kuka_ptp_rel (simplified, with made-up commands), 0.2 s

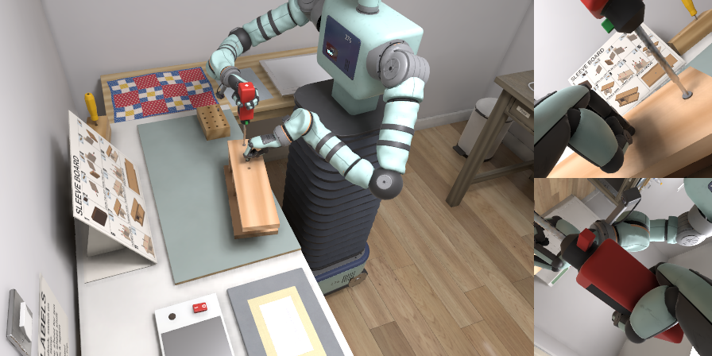R joints 47 36 -46 102 -63 46 19, 420 64 1170, 51 86 -9, -86 51 7, 5, tips 10 34 99, 16 55 101, 4 50 101. L joints 24 42 -50 129 20 -87 93, 418 112 1006, 36 -13 -92, -93 7 -37, 0, tips 18 -37 68, 14 -43 105, 5 -37 62. Torso joints 371. Base. Camera 809 977 1867, -33 -63 -70, -90 42 5

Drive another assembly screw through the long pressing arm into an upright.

R: PTP_REL {A1 -0.02, A2 -0.19, A3 -0.05, A4 -0.27, A5 0.00, A6 0.08, A7 -0.25}
R: GRIP(0.0)
